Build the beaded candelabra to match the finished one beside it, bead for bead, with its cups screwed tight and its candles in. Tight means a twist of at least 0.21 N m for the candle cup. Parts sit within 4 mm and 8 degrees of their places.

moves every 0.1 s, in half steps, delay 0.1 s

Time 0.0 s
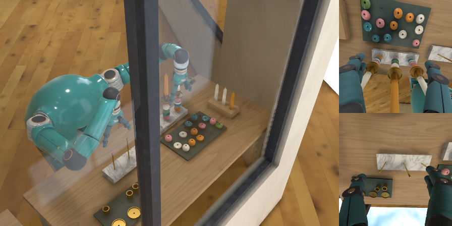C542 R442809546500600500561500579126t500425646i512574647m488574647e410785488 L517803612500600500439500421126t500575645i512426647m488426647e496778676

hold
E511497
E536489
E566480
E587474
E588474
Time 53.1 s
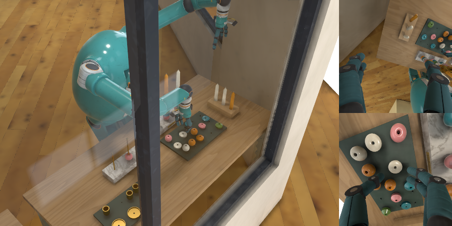C542 R522845597500600500447500585049t500466646i512533647m488532647e474770543 L570765684500600500456500410126t500575645i512426647m488426647e531740738

R500516500
hold
hold
hold
R500504500
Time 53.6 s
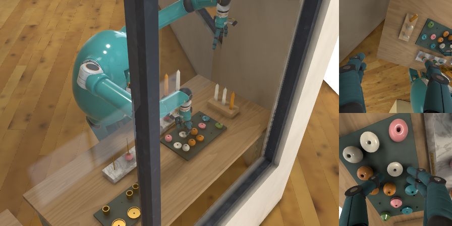C542 R522848597500600500447500585049t500466646i512533647m488532647e473772543 L570765684500600500456500410126t500575645i512426647m488426647e531740738

R500510500
R499518497e502502501
R499522497
R501524498
R501524498
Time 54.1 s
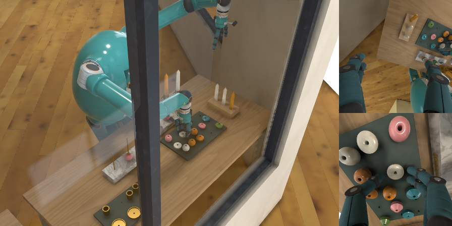C542 R522853597500600500447500585049t500466646i512533647m488532647e474773543 L570765684500600500456500410126t500575645i512426647m488426647e531740738

R500518500
R500512500
R500506500
hold
R500502500i500499500
hold
Rt500505500i500495500m500496500
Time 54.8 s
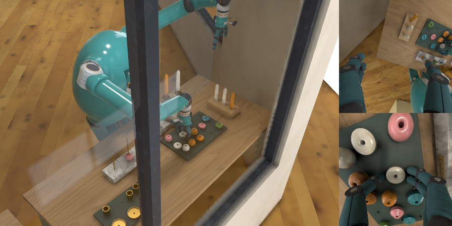C542 R522856597500600500447500585049t500466646i512533647m488532647e474776544 L570765684500600500456500410126t500575645i512426647m488426647e531740738

Rm500495500
Rt500505500i500495500m500495500
Rt500506500i500495500m500495500
Rt500506500i500495500m500495500
Rt500506500i500495500m500495500
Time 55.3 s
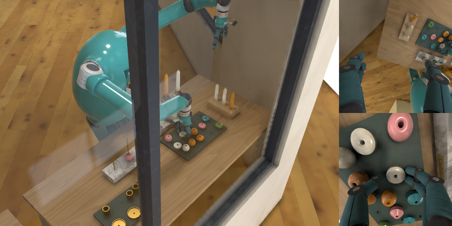C542 R522856597500600500447500585038t500473646i512529647m488527647e474776544 L570765684500600500456500410126t500575645i512426647m488426647e531740738

Rt500501500i500495500m500499500
Rt500503499i500498499m500498499
Rt500507498i500496499m500496499
Rt500510497i500494498m500493498
R500496500t500510497i500493498m500493498
R500490500i500492498m500492498
R500480500
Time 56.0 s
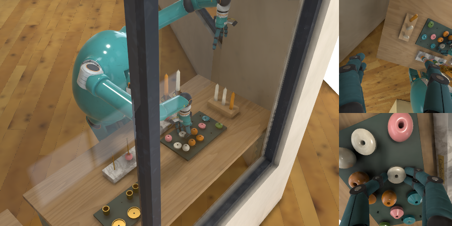C542 R522856597500600500447500585034t500476646i512527646m488525646e474776544 L570765684500600500456500410126t500575645i512426647m488426647e531740738

R500472500
R501464498
R499460497
R496458494499498502500
R491458489499494502500
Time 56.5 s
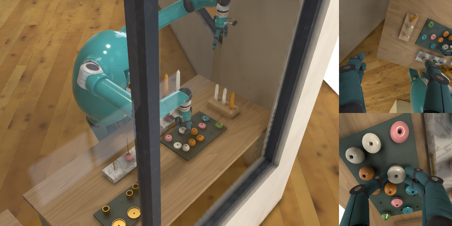C542 R522847596500600500447500585033t500476646i512527646m488525646e473771542 L570765684500600500456500410126t500575645i512426647m488426647e531740738

R484454480500492500500
R475452468500490500500
R469450460502486501500
R469450456500484500500
R467450455499484502500
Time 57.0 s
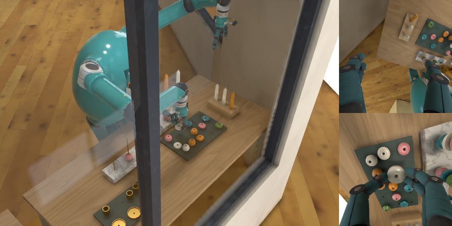C542 R516833588500600501438500579033t500476646i512527646m488525646e467763535 L570765684500600500456500410126t500575645i512426647m488426647e531740738

R467452455499482502500e456462466
R467454455499482502500
R464454456500484500500
R460460461500484500500
R454466468499482502500
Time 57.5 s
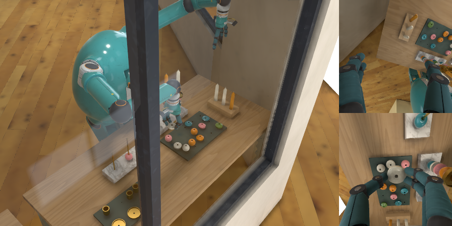C542 R506820576500600500426500568033t500476646i512527646m488525646e454754525 L570765684500600500456500410126t500575645i512426647m488426647e531740738

R443472475499482502500
R434478482499482502500
R430484487500482500500
R427486490500480500500
R425488490501480503500
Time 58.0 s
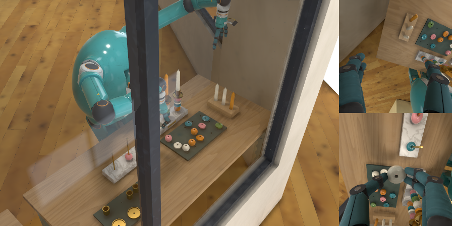C542 R489814571501600500415501553033t500476646i512527646m488525646e438749518 L570765684500600500456500410126t500575645i512426647m488426647e531740738

R427490490501482503500
R437496492499484502500e442480491
R447500495500486500500
R465506497500490500500
R478512497
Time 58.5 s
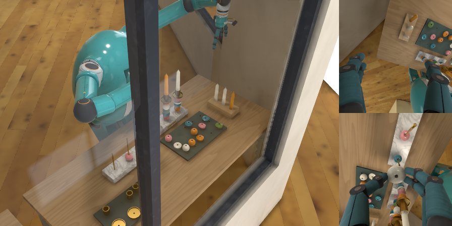C542 R472812569500600500408500540033t500476646i512527646m488525646e421744515 L570765684500600500456500410126t500575645i512426647m488426647e530739739

R492510499499498502500
R497508501
hold
R500502500
hold
hold
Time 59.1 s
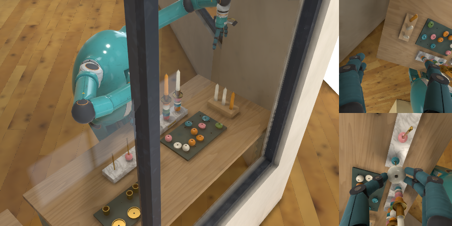C542 R470815568499600500408500538033t500476646i512527646m488525646e420745514 L570765684500600500456500410126t500575645i512426647m488426647e531739738

R502510501
R504518501
R502524501
R502524501
R499516502
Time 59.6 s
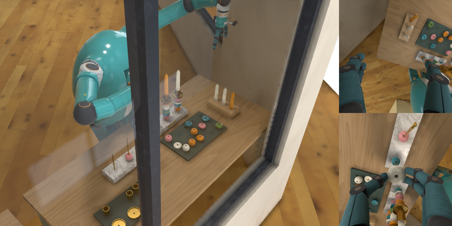C542 R470819568499600500408500538033t500476646i512527646m488525646e421747514 L570765684500600500456500410126t500575645i512426647m488426647e531739738

hold
R500500500
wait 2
R500504500
R500510500
R500512500
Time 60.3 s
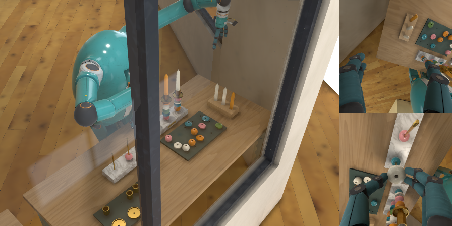C542 R470821569499600500408500538033t500476646i512527646m488525646e421749514 L570765684500600500456500410126t500575645i512426647m488426647e531739738

R500512500
R500512500
R500510500
R500510500
R500510500
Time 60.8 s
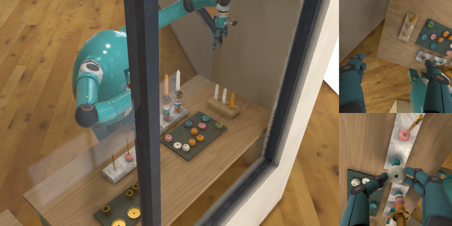C542 R470824569499600500408500538033t500476646i512527646m488525646e422750514 L570765684500600500456500410126t500575645i512426647m488426647e531739738

R500512500
R500512500
R500510500
R500510500
R500512500
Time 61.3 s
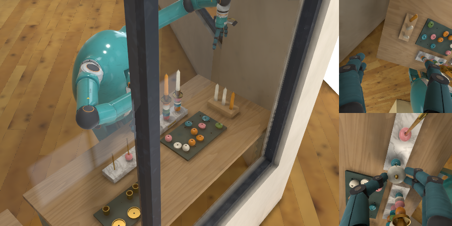C542 R470827569499600500408500538033t500476646i512527646m488525646e423752514 L570765684500600500456500410126t500575645i512426647m488426647e531739738

R500512500
R500510500
R500510500
R500510500
R500512500
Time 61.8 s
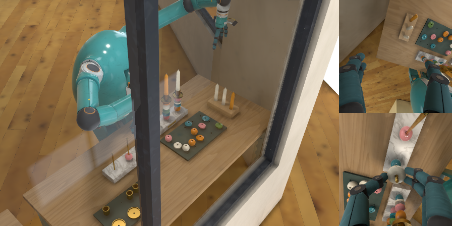C542 R470830569499600500408500538033t500476646i512527646m488525646e423754514 L570765684500600500456500410126t500575645i512426647m488426647e531739738

R500512500
R500510500
R500510500
R500510500
R500510500
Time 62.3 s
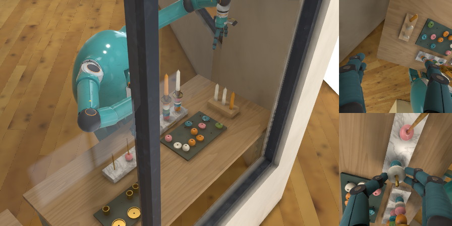C542 R470833569499600500408500538033t500476646i512527646m488525646e424756514 L570765684500600500456500410126t500575645i512426647m488426647e531739738

R500512500
R500512500
R500512500
R500510500
R500510500
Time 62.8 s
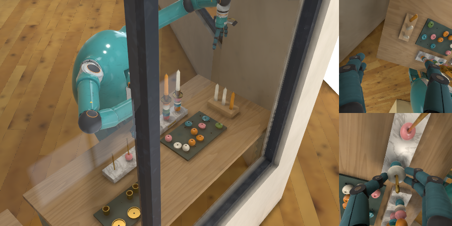C542 R470836569499600500408500538033t500476646i512527646m488525646e424758514 L570765684500600500456500410126t500575645i512426647m488426647e531739738

R500510500
R500512500
R500512500
R500510500
R500510500
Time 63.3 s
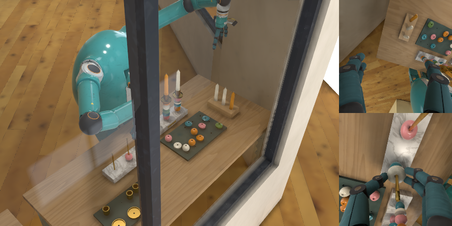C542 R470839569499600500408500538033t500476646i512527646m488525646e425760514 L570765684500600500456500410126t500575645i512426647m488426647e531739738

R500512500
R500512500
R500510500
hold
hold
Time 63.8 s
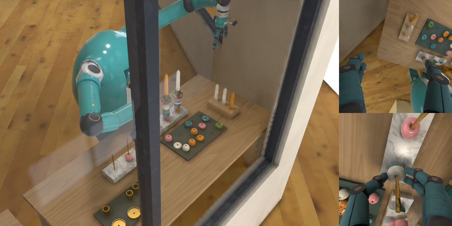C542 R470843569499600500408500538033t500476646i512527646m488525646e425762514 L570765684500600500456500410126t500575645i512426647m488426647e531739738

hold
R500500500t500505498i500496499m500497499
Rt500501500i500499500m500499500
Rt500498500i500502500m500502500
Rt500497500i500503500m500503500
Rt500496500i500504500m500504500
Rt500493500i500505500m500505500
Ri500503500
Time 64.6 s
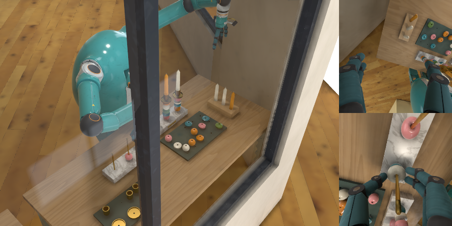C542 R470843569499600500408500538039t500472646i512530647m488528647e425762514 L570765684500600500456500410126t500575645i512426647m488426647e531739738

Rt500496500i500501500
hold
hold
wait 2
R500492500
R500484500
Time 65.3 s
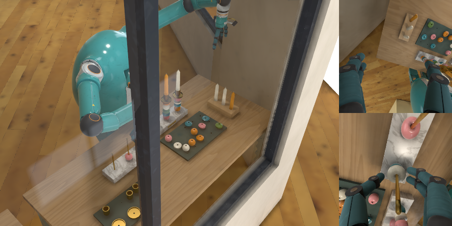C542 R470843569499600500408500538048t500467646i512532647m488531647e425762514 L570765684500600500456500410126t500575645i512426647m488426647e531739738

R500470500
R500458500
R502444501
R500436500
R499434502
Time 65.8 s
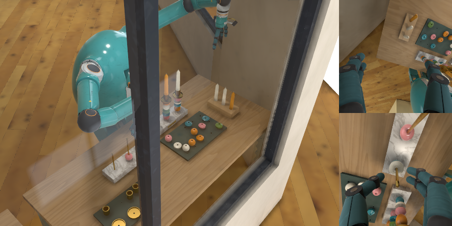C542 R470831569500600499408500538048t500467646i512532647m488532647e424756514 L570765684500600500456500410126t500575645i512426647m488426647e531739738

R506438502502502501500
R517450499503504499500
R532466498503506499500
R549484500503508499500
R561498500505512497500
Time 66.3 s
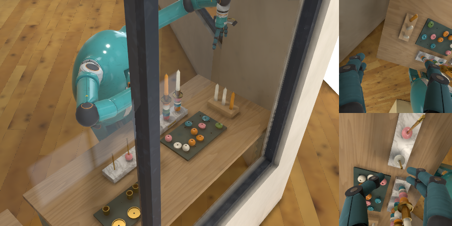C542 R475818569501600501409500541048t500467646i512532647m488532647e423749514 L570765684500600500456500410126t500575645i512426647m488426647e531739738

R572508499506514496500
R575512498504514495500
R575512498504514495500e547512510
R575512498506514496500
R577512498506514496500
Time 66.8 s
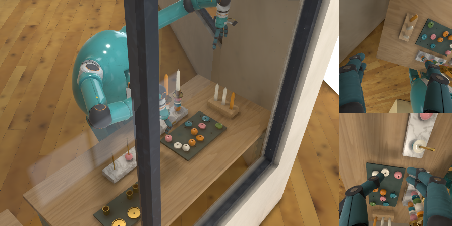C542 R495820568504600506415501553048t500467646i512532647m488532647e435753516 L570765684500600500456500410126t500575645i512426647m488426647e531740738

R574510500504514495500
R570516507504512495500
R564518517504512495500
R559516532504510495500
R552516545503508497500
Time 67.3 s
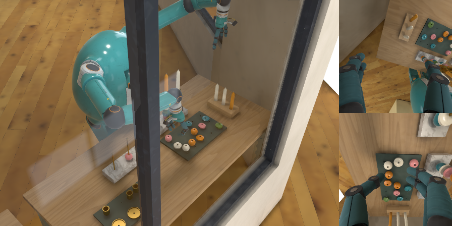C542 R515824571508599509422501563048t500467646i512532647m488532647e448758521 L570765684500600500456500410126t500575645i512426647m488426647e531740738

R548514552503508497500e552510534
R546512558503508497500
R546512558503508497500
R546518558503508497500
R548516558501508496500
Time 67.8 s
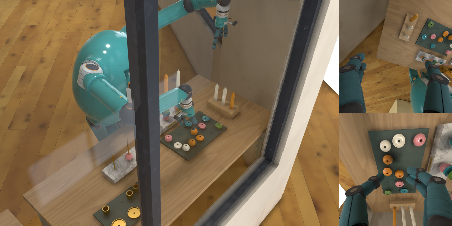C542 R528828586511599512427500569048t500467646i512532647m488532647e463762531 L570765684500600500456500410126t500575645i512426647m488426647e531740738

R549516563503506497500
R547516562503506497500
R545516561503508497500
R541516560503508497500
R540516558501506498500e537506555
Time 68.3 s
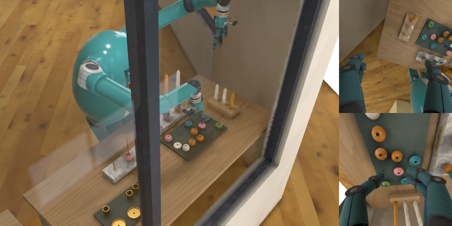C542 R541833603514598513432500574048t500467646i512532647m488532647e476767545 L570765684500600500456500410126t500575645i512426647m488426647e531740738

R533522547501506498500
R525528534
R514538520503502499500
R506542508
R502540501
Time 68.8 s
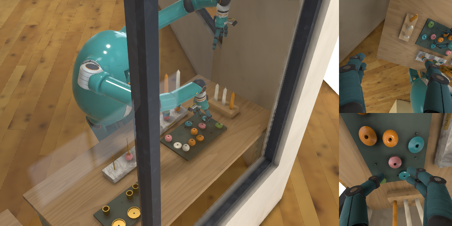C542 R548841613515598514435499576048t500467646i512532647m488532647e483772556 L570765684500600500456500410126t500575645i512426647m488426647e531740738

R502534501
R502524501
R500516500
hold
hold
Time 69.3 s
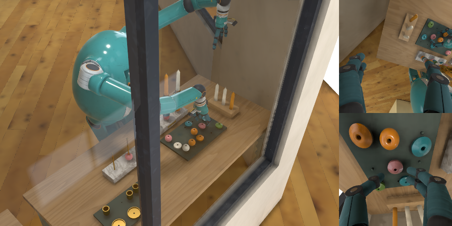C542 R548848613516598514435499576048t500467646i512532647m488532647e482777558 L570765684500600500456500410126t500575645i512426647m488426647e531740738

hold
R501504498
R501508498
R498516499
R498522499498502499500
R498524499
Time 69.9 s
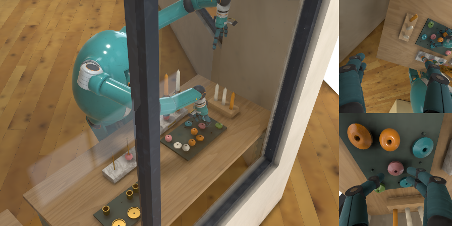C542 R548850612516598514435499576048t500467646i512532647m488532647e482778558 L570765684500600500456500410126t500575645i512426647m488426647e531740738

R500522500
R500516500
R500510500
hold
R500502500
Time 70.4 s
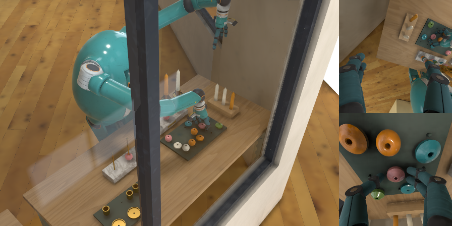C542 R548855612516598513436500577048t500467646i512532647m488532647e482781559 L570765684500600500456500410126t500575645i512426647m488426647e531740738

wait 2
Rt500504500i500496500m500496500
Rt500505500i500495500m500495500
Rt500505500i500495500m500495500
Rt500505500i500495500m500495500
Rt500505500i500495500m500495500
